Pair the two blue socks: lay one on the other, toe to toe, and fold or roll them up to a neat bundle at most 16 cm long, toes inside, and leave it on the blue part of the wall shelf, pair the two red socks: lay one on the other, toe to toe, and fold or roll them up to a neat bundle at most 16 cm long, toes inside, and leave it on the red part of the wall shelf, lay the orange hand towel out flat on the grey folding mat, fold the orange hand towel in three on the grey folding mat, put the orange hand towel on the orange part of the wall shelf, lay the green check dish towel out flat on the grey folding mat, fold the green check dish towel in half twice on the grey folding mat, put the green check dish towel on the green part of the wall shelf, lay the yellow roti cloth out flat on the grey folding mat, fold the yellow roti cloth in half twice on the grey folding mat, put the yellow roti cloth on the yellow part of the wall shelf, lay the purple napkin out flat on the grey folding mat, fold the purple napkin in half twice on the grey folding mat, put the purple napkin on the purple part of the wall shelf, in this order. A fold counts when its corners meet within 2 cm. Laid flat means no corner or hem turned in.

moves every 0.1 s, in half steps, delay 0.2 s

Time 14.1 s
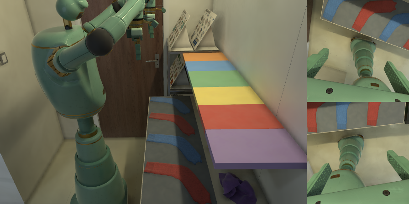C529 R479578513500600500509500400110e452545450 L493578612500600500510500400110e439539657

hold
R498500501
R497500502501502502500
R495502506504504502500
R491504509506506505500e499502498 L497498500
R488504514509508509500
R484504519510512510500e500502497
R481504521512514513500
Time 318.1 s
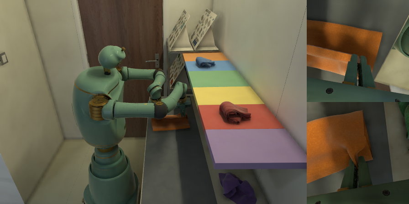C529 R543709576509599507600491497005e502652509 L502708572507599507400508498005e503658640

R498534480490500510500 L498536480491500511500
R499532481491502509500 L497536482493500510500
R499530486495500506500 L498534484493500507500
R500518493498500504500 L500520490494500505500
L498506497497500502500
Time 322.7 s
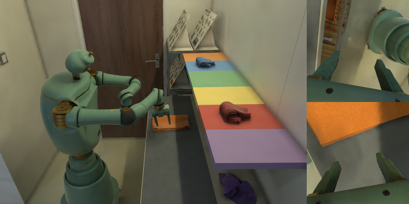C529 R506707554518598500598482498070e457650493 L450707551499600500400499497070e457662622

hold
hold
hold
R494492477499500496500 L509488513501500492506
R493486453500500493500 L524480530501498484512
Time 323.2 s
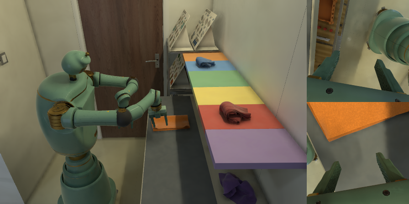C529 R504707553518598499598482498070e456650492 L448707550499600500400499497070e456662621

R488484442500500490500 L528480536500498480500
R483486438499500488500 L530482538501498477507
R481486435499500488500 L534484537502498476500
R481484432499500488500 L540488538502498476505
R478486428499500488500 L544496540501498477500e489510540
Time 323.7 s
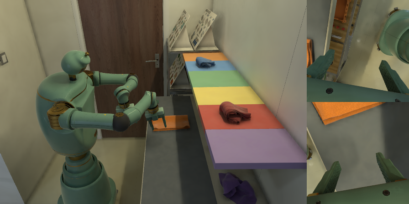C529 R501704539527596499596473498070e454648473 L456703559516599500401516495089e455656630

R474488425499500488500 L549502544500498480505
R468490422499500488500 L561510550502500479500
R463490418499500488500 L567520555502500479505
R461492415499500488500 L568526554500500480500e466554549
R459494416499500488500 L568528550502500482504
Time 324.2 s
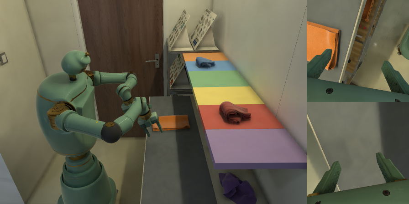C529 R494700519539592499592461498070e444647450 L471703571536593502407536495104e450662643

R462498426499500488500 L560534538502500482500
R465500437500500490500 L547538528502500482500
R472500447499502491500 L534540517502500482500
R477500455499502491500 L525542507499500486500
R482500464498500494500 L516548501500500490500
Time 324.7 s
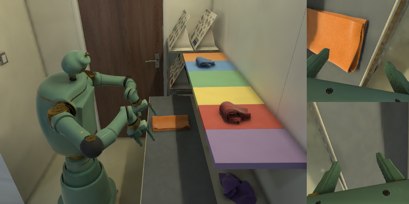C529 R484699497550587499587450498070e427649432 L487714583553585503415553495108e442675651

R486500471499500496500 L510552500500500493500
R493500483 L504534499
hold
hold
hold
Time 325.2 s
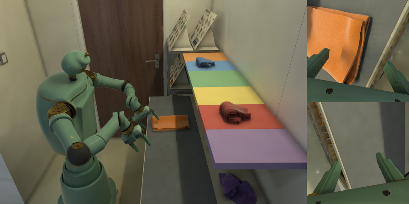C529 R481700491553585499585447498070e420650426 L490723583557582503418557495108e439681651

L499510498
L499522498500500497500
L498524501
L498520501
L497520502
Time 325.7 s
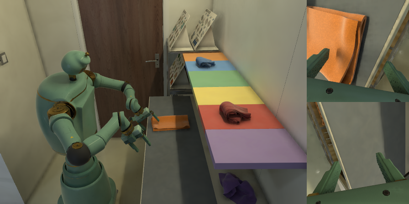C529 R481700491553585499585447498070e421650426 L490727583558582503419558495108e438683651

L498518501500500497500
L498510501
L497504500
hold
hold
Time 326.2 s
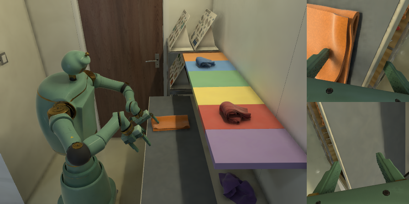C529 R481700491553585499585447498070e421650427 L490731583559581503419559495108e437685651

L492502499499500496500
L482504498500500490500
L476506498501500487500
L474504499501500484500
L473504500501500484500
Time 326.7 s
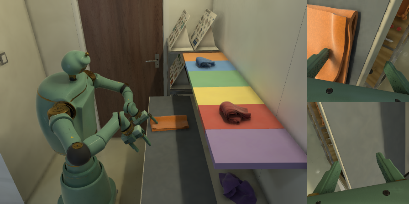C529 R481700491553585499585447498070e421650427 L487732583564577503423564495108e435687651

L473504500500500483500
L473506500502500482500
L474506499503500483500
L476506498501500484500
L474504499501500487500
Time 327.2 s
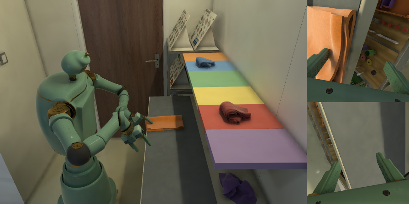C529 R481700491553585499585447498070e421650427 L479733582576565504435576496108e430693652

L476502500500500490500
L480502500500500490500
L487500499
hold
hold
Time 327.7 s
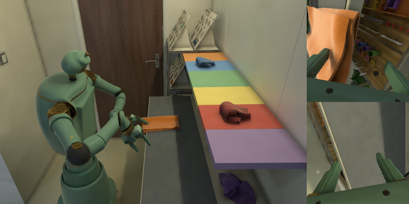C529 R481700491553585499585447498070e421650427 L474734582582557504443582497108e426697652

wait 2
L503496500500500500494
L507490500499500498500
L508488501500500497494
L508488501500500497500
L510486500500500497494
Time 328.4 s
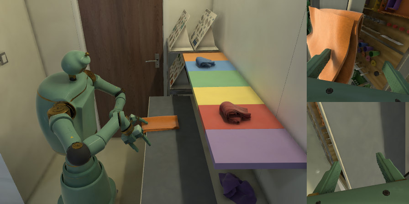C529 R481700491553585499585447498070e421650427 L475732582582557504443582497097e427697652

L510482500500500497500
L507482500499500496494e508490501
L507482503499500496500
L507482503501500494494
L507482500501500494500
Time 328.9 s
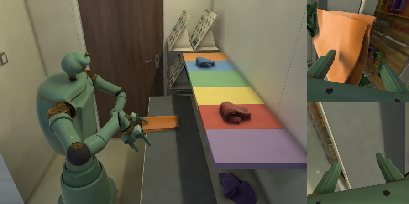C529 R481699491553585499585447498070e421650427 L477729582584554504446584496085e428695652

L506482498501500494494
L504482499501500494500
L503484500500500497494
L503488500
L501494502500500500494
